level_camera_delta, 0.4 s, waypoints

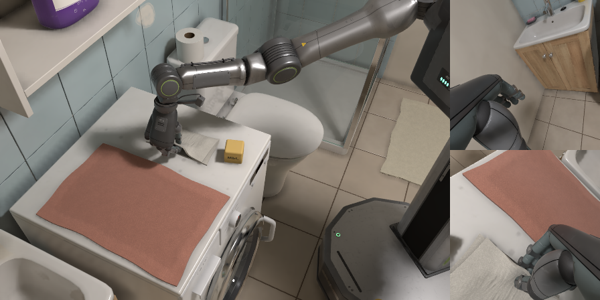R -140 962 877, 14 89 43, -35 45 -82, 0, tips 18 43 149, 28 61 149, 8 61 149, -12 51 67, -26 50 61. L 235 827 142, 0 100 0, 95 0 33, 114, tips 18 13 147, 25 -124 148, 5 -124 149, -15 -125 145, -33 -123 122. Camera 992, 1 75 67, 100 -1 0

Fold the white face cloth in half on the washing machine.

R499503496465500515554t499475500i500530500m500532500r501497506l501497508 L500500500500500500500
